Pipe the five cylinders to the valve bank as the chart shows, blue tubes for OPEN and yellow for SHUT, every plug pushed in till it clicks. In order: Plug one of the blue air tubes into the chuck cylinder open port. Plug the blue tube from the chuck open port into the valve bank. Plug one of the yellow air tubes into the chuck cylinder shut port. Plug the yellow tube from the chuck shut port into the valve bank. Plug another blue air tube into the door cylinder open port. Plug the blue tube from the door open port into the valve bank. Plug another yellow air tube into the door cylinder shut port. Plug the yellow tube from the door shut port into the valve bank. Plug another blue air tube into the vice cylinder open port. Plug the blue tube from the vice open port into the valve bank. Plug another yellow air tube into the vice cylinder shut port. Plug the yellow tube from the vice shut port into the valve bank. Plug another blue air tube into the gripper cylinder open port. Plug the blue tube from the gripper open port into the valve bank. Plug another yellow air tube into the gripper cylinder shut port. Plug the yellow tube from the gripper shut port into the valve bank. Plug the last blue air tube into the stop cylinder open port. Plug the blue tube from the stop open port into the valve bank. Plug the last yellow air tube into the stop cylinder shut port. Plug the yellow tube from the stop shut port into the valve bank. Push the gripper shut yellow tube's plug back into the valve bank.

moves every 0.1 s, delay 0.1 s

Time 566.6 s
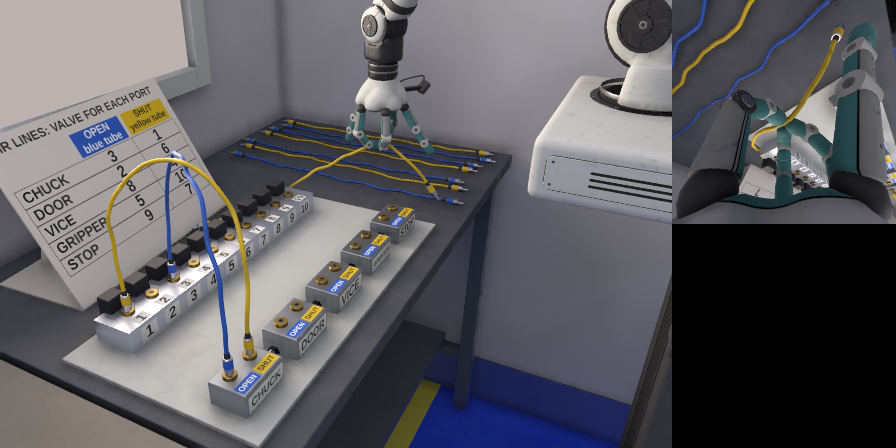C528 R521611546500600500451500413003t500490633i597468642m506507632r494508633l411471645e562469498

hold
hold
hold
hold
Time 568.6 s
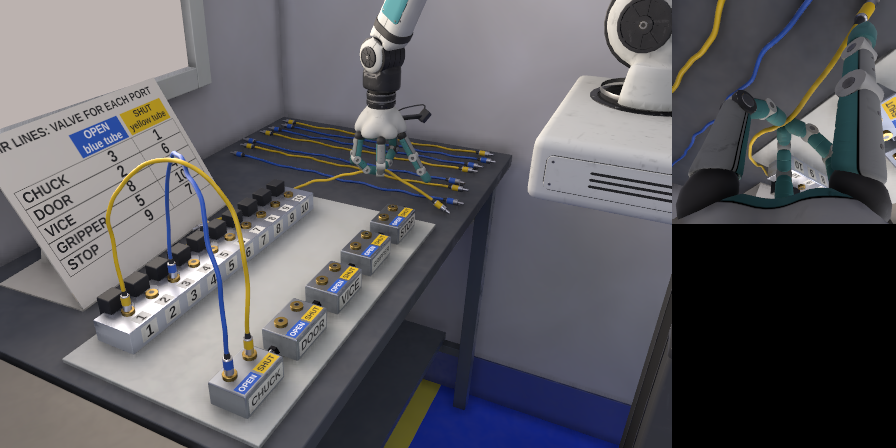C528 R520627546501600500439500421003t500490633i597468642m506507632r494508633l411471645e557478503

R496522503
R497521502
R498519501
R499516500
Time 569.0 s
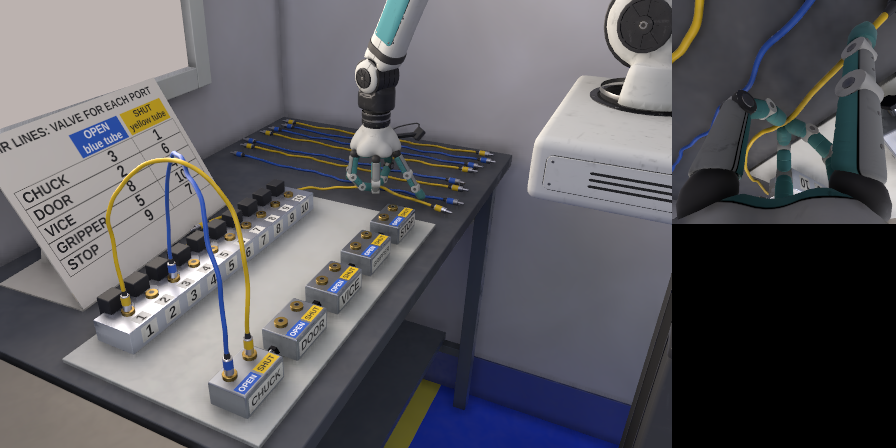C528 R518637547501600500439500421003t500490633i598468642m506507632r494508633l411471645e553486507

R500512500
R501506500
hold
R501504499499500500500
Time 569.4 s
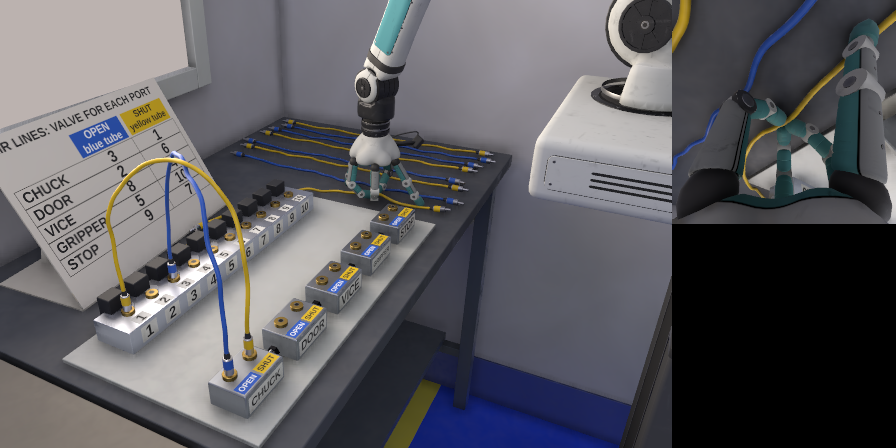C528 R518640547500600501439501421003t500490633i599467641m506507632r494508633l410471644e552490508

hold
hold
Rm494494494
Rt500505495i504499497m497497496r503496495l494498498
Rt500497498i508498494m501503499r498502498l488496494
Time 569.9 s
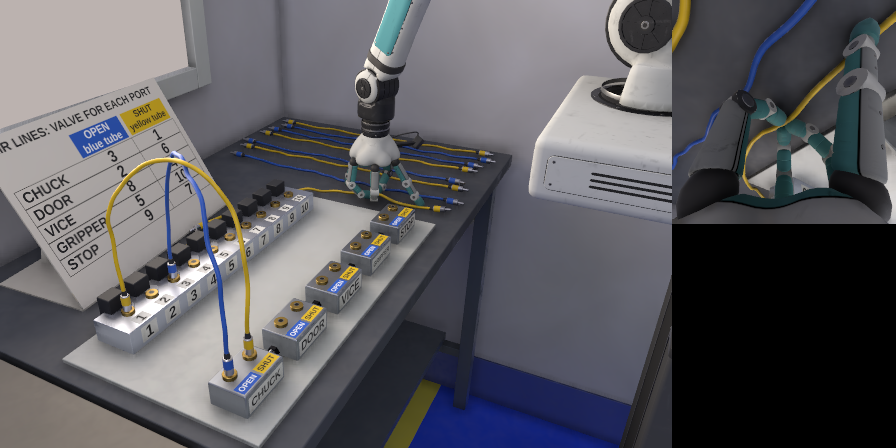C528 R518641547500600502439501421003t500490633i599467640m506507632r494508633l410471644e552490508

Rt500492500i513497489m505507500r495506500l481494487
Rt500491501i512497490m505508501r495507501l484495488
Ri509497492r496506501l489497491
Rt500498500i507498494r498503500l493498494
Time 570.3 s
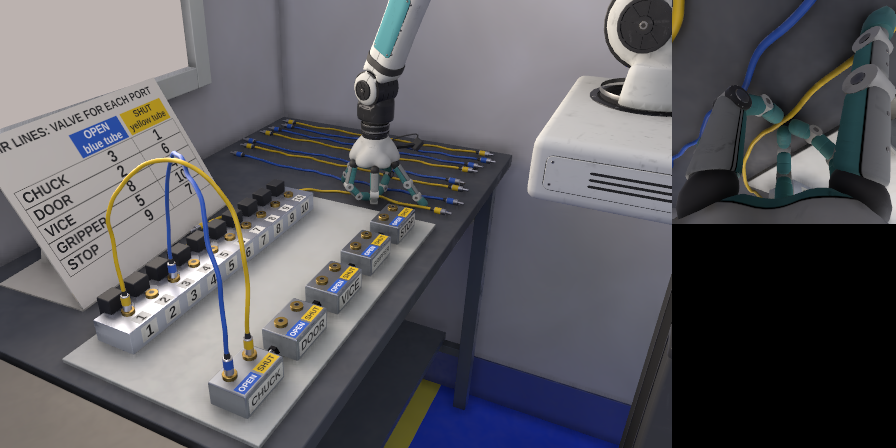C528 R518642547500600501439501421016t500483632i607465634m509512632r491513632l393465634e551491508

Ri503499497m500501500r499501500l497499498
hold
hold
R501486500
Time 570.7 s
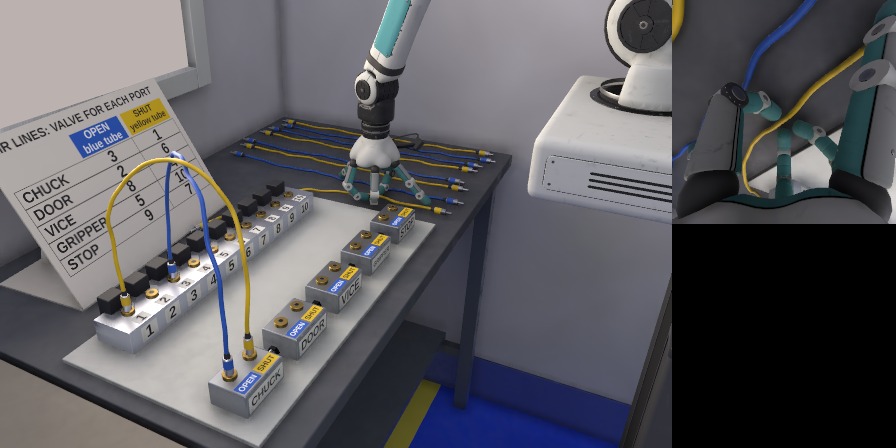C528 R518642547500600500439500421022t500481632i612464630m511515633r489515632l387463629e552491508

R503474500i502499498
R510472498500499500500
R519477497500498500500
R532485497500497500500i501500499
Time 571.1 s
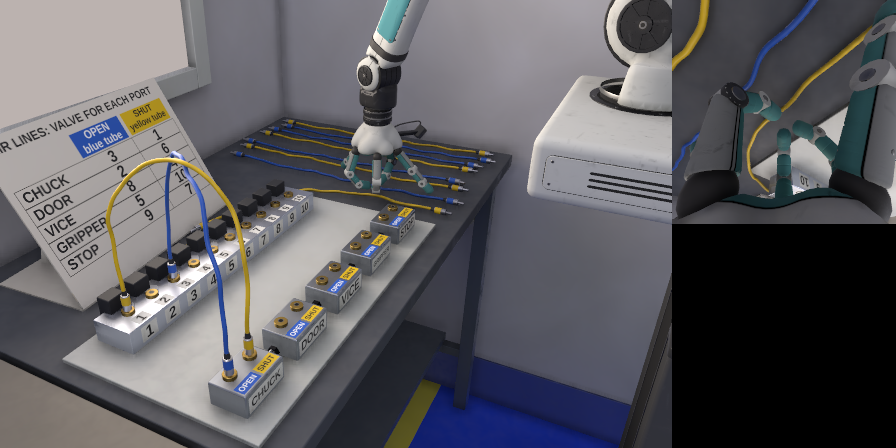C528 R519633547500600500439500421022t500481632i612464630m511516632r489515633l388464630e555484506

R542494496500496500500
R548499496499496500500
R549501495499496499500
R549501496500495499500
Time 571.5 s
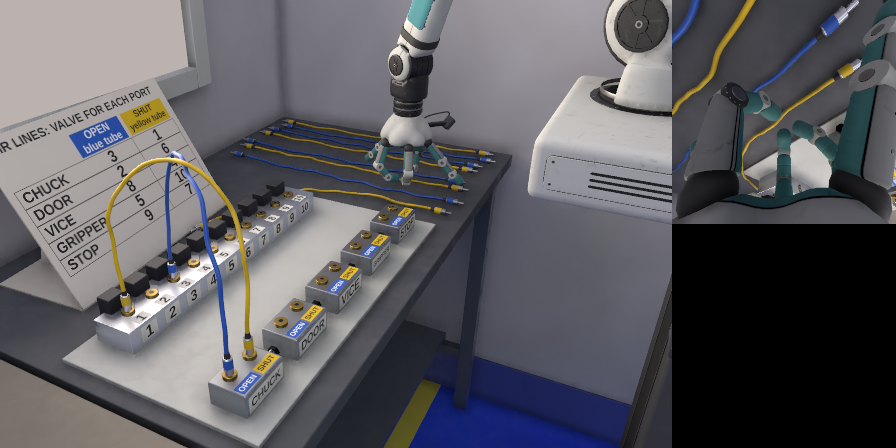C528 R536630546499600500444500417022t500481632i612464630m511516632r489515633l388464630e564477507

R545501495500495500500i502499498
R528500497
R510499498
R501499499
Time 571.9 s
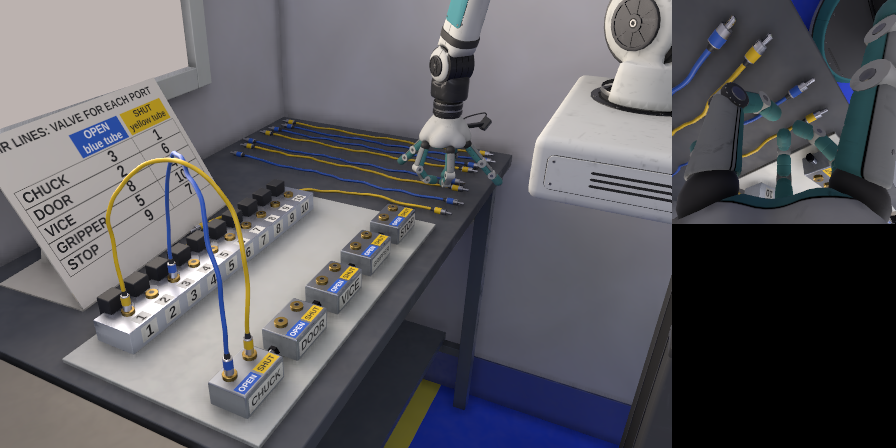C528 R554630544499600500449499414022t500481632i612464630m511516632r489515633l388464630e573474509

hold
hold
hold
R501514499501498500500
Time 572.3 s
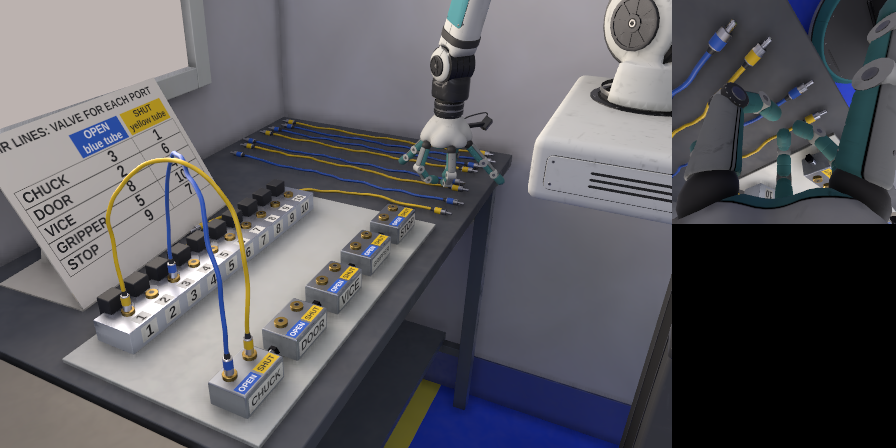C528 R554630544500600500449500414022t500481632i613463629m511516632r489515633l388464630e573473509

R501527498501496500500
R500526499500496500500
R500518500
R501512499500499500500
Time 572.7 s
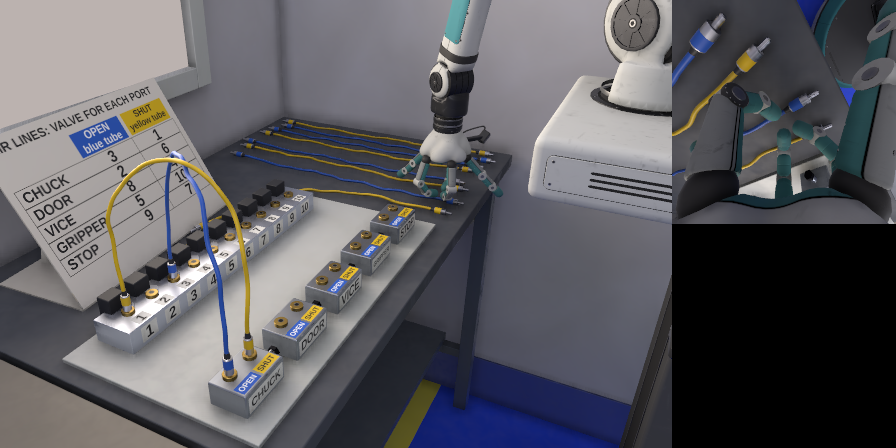C528 R554639544500600500453500412022t500481632i613463629m511516632r489515633l388464630e570480514

R501508499
R500504499
R500502499
Rt500500501r500500501
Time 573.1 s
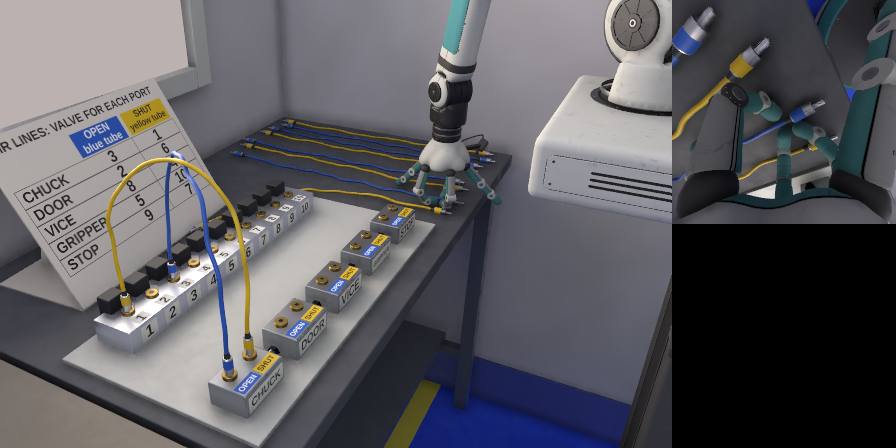C528 R554643544500600500453500411021t500481632i613463629m510515632r489515632l388464630e569483516

Rm501500501
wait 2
Rt500502501m499498501r501498501
Rt500504501m498497501r502497501
Rt500504501r502497501
Rt500504501m497497501r502497501
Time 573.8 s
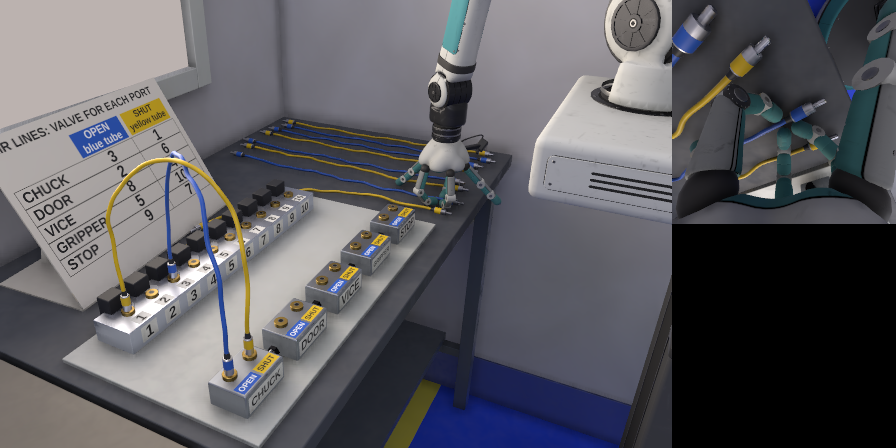C528 R554643544500600500453500411016t500484632i613463629m510513632r491513632l388464630e569483516

Rt500504501m497497501r502497501
Rt500504501m497497501r502497501
Rt500504501m497496501r503496501
Rt500505500m497496500r503496500
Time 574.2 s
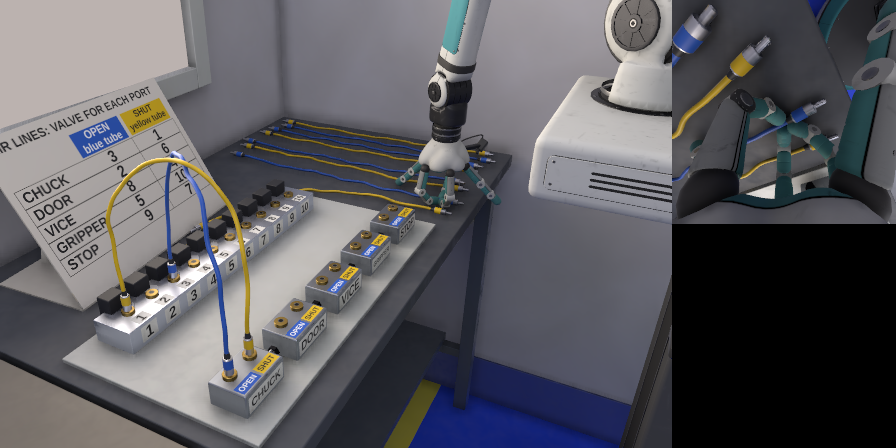C528 R554643544500600500453500411007t500490632i613463629m507510632r493510632l388464630e569483515

Rt500501500m497495500r500499500
Rt500505497i499500501m497496497r503496497l500500499
Rt500508493i496501504m495494494r505493494l502501502
Rt500511491i493502506m494492492r507491492l505502504
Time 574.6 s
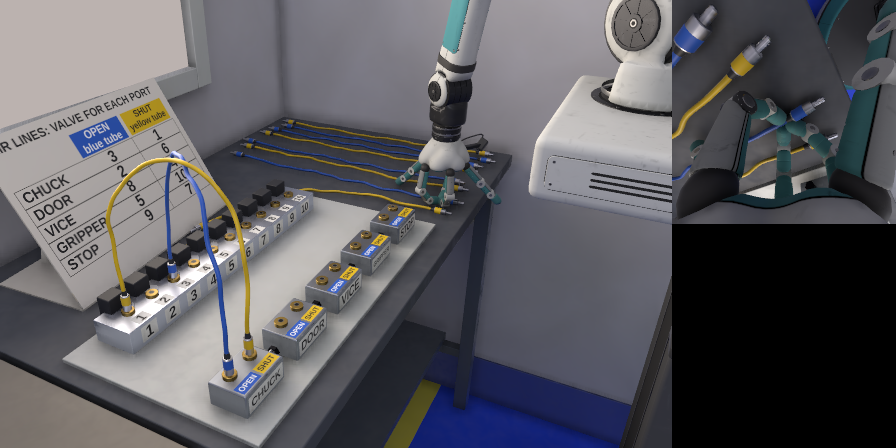C528 R554642544500600500453500411004t500490633i613463629m506508633r493509633l389464631e569483515

R501499499i493503506l506502505
R502492499i494502505l507502505
R502483499t500509494i494502505m495494494r506493494l506502505
R501474499t500506496i494502505m496496496r504495496l506502504
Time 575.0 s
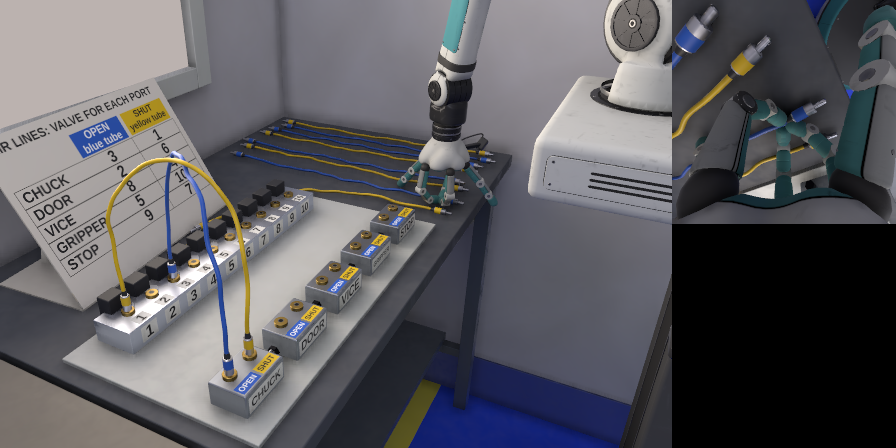C528 R554641544500600500453500412003t500491632i606466635m506507633r493508633l395466636e570482515

R500470498500502500500t500505497i494502504m497497497r504496497l506502504
R499469497501505500500i497501502l504501503
R496472495501512501500l505501503
R494480491502521503500i497501502l503501502
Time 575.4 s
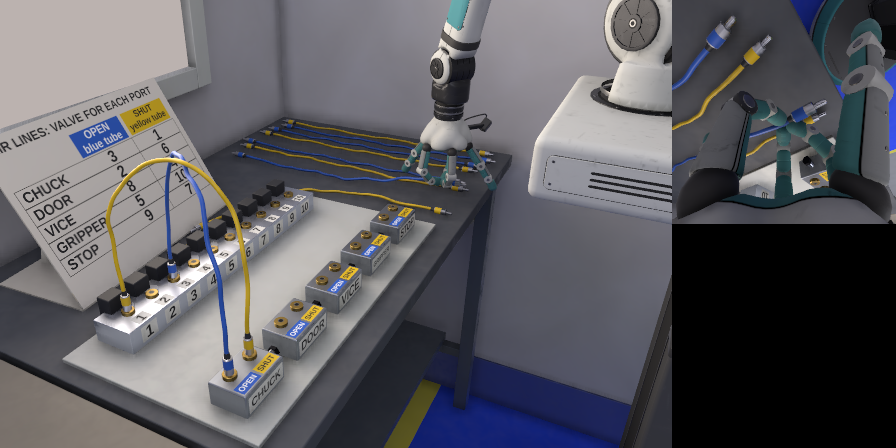C528 R554629544500600501450501413004t500491633i599468641m506508633r493509633l402468641e573472508

R493489488503528503500t500506496m496495496r504495496l500500499
R492496488503530503500t500507495i498501501r505494495l500500499
R491500488503530503500t500508494m495494495r505493494l501500500
R493500489503525503500t500509493i499500500m495493494r506492493l505502503
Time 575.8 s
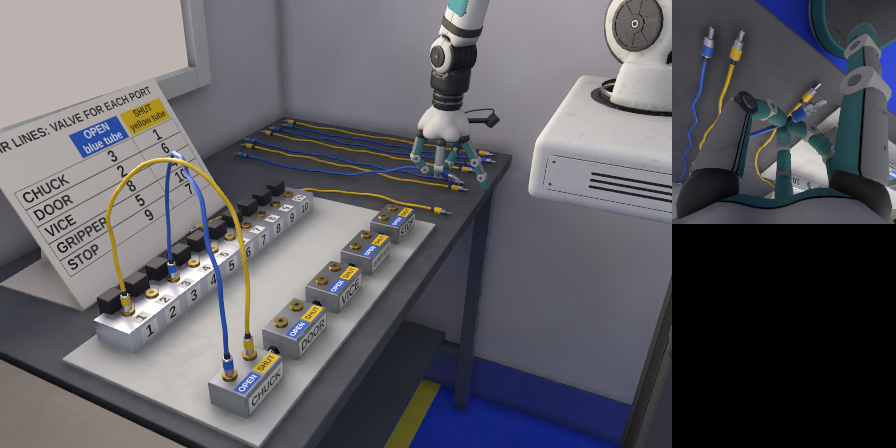C528 R551624539497600506421501439004t500491633i596469642m506508633r493509634l404469642e572467502

R495500492503520502500t500510492i497501501m494492493r506492492l506502503
R496500493502517501500i497501502
R495500493502516501500i496501502
R496500493503516501500t500508494i496501502m495494494r505493494l502501501
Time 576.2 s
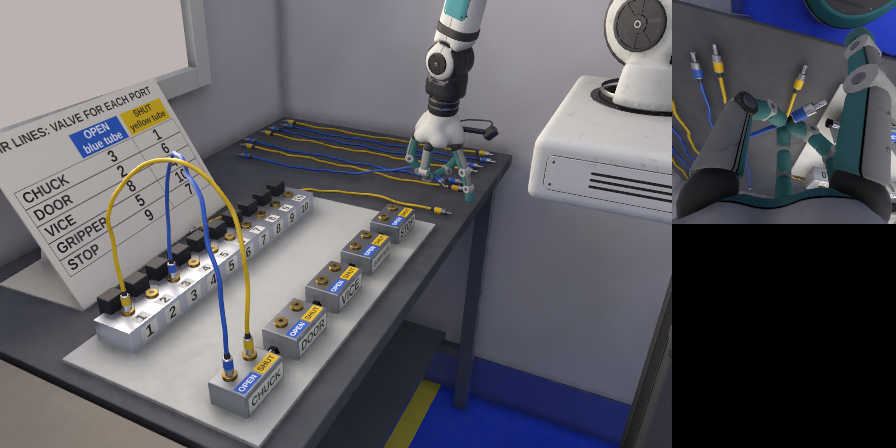C528 R548624536497599511405500468003t500492633i594470643m506508633r493509633l410471645e570466499

R496500493503516501500t500506496i498501501m496495496r504495496
R496499493502516501500t500505496i498501501m497496496
R496499494502516500500
R497500494502516500500
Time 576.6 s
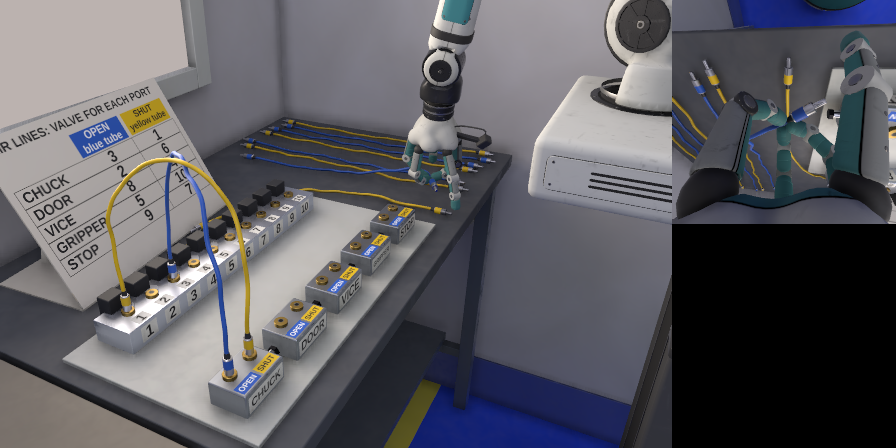C528 R545624533499599515400500491004t500491633i591471645m506508633r493509634l411471645e567466497

R496501493503515500500i499500500
R496500493503517500500l499500500
R493500490503524499500
R491500488504530499500t500506495m496495496
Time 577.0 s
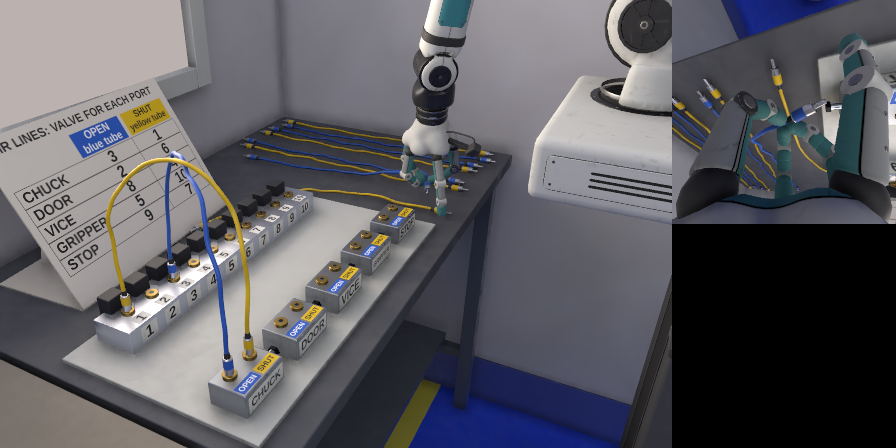C528 R543624530503598519401500516004t500491633i589471645m506508633r493509634l411471646e563466494

R493500491504523499500t500507494r505494494
R498500496502510500500t500508494m495494495r505493494
R501500499500503500500
R502499500t500505496i499500500m496496497r504495496
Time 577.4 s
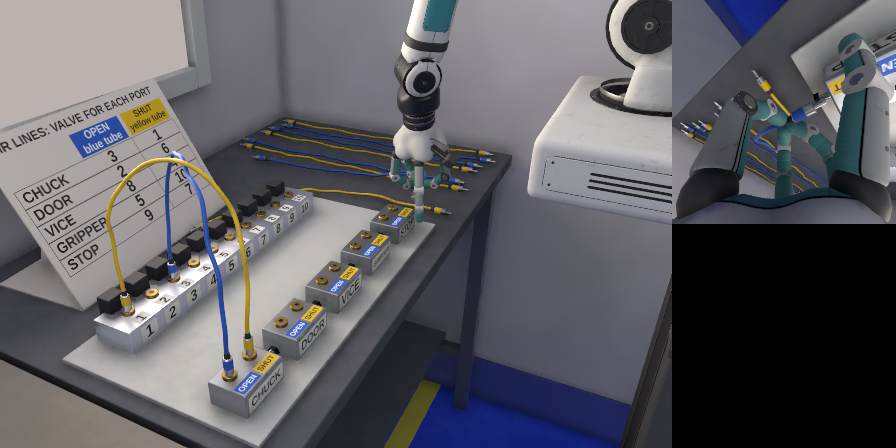C528 R540625527511597522411500546004t500492633i589471645m506508633r494509634l410471645e558467491

hold
hold
R502511501i501500500
R503521503500500501500t500505496m497496497r503495496l500499499
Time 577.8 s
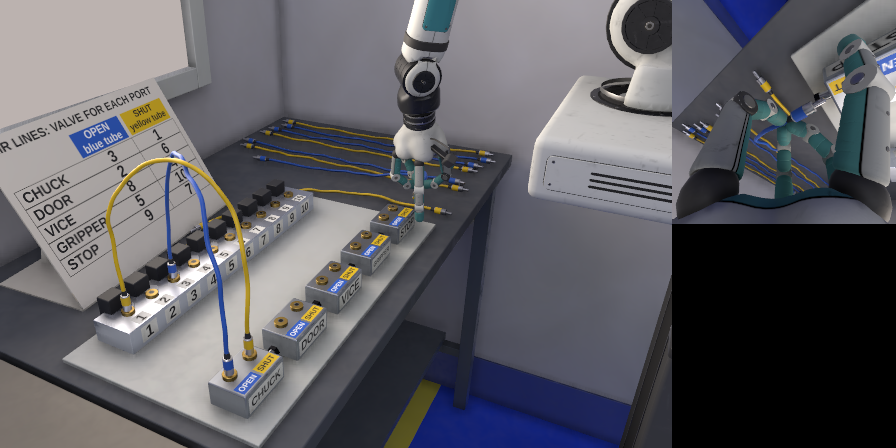C528 R541625527511597521411500546004t500491633i588471645m506508633r494509634l411471645e558467491

R503518502i502500499r503496496l499499499
R501510500r503495496
R499504495t500504497m497497498r503496497
R497500492i503499499l497499498
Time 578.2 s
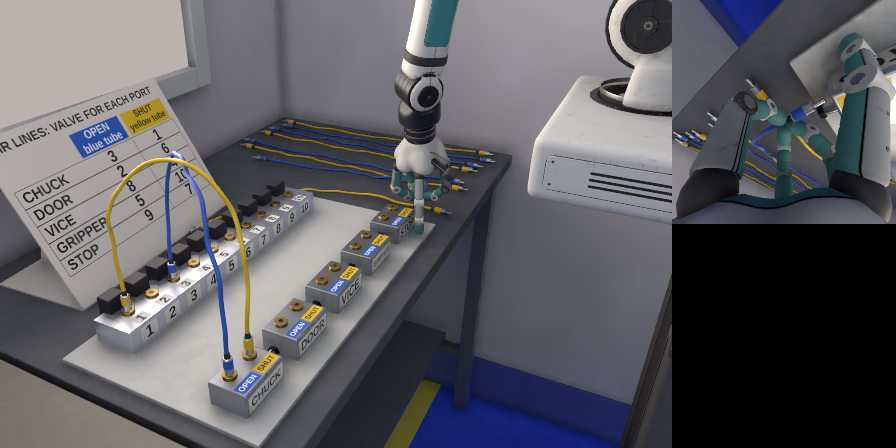C528 R541632528511597521411500546004t500491633i590471645m506508633r493509634l410471645e555473495

R498497494499500500500i505498498l495499498
R498494498498500501500i505498498l495498497
R498491499498500502500i504499498m497497497l496499498
R498489498497500502500t500505496i501500499r503496496
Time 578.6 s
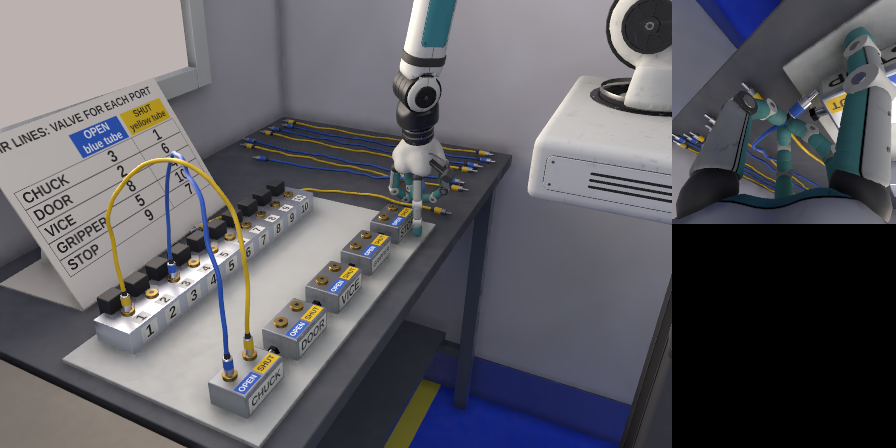C528 R540631526510598519411500546004t500491634i594469643m506508634r493509634l406469643e555472494

R497488497495500502500l499500500
R495487496495500503500i499500500l501500501
R494488493495500503500i499500501m498497497r503496497l502501501
R494489491494500503500i498500501
